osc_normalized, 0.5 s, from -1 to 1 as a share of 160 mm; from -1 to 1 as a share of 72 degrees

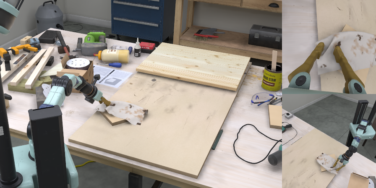R 460 -359 62, 32 -61 -73, -88 -47 1, 30. Camera -1238 141 1077, 81 -33 -48, -37 -93 2

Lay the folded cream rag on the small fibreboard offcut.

[-0.314, -0.169, 0.255, 0.015, 0.023, -0.061, 0.41]
